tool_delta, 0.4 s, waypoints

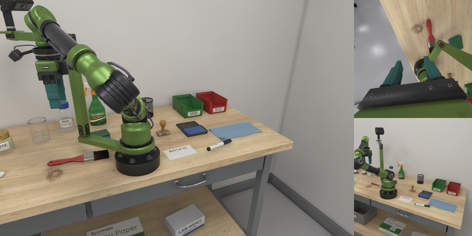R -350 232 662, 1 100 1, -23 0 97, 57. Camera 521, 0 40 92, 100 -1 0

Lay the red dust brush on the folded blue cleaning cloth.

R559513577500501494500
